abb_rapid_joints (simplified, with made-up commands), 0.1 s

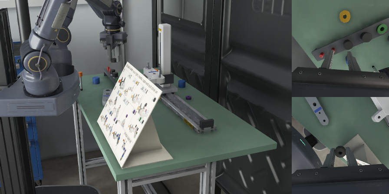R joints -18 31 28 107 -31 64 -7, 353 2 262, 0 0 -100, 94 -34 0, 28. L joints 39 20 -11 108 -15 38 -50, 302 498 132, 0 0 -100, -20 -98 0, 36. Torso joints 580. Base. Camera 471 -1604 664, 1 94 -34, 100 -2 -2
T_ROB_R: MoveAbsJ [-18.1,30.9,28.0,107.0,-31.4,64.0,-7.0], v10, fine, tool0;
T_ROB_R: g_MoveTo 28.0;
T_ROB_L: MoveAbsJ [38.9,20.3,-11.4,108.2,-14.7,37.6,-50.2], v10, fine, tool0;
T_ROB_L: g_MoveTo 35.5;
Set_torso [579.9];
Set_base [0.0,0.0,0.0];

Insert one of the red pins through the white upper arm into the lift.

T_ROB_R: g_MoveTo 16.9;
T_ROB_L: MoveAbsJ [44.0,23.1,-11.0,105.5,-12.8,36.1,-55.8], v300, fine, tool0;
Set_base [0.1,-0.1,0.0];
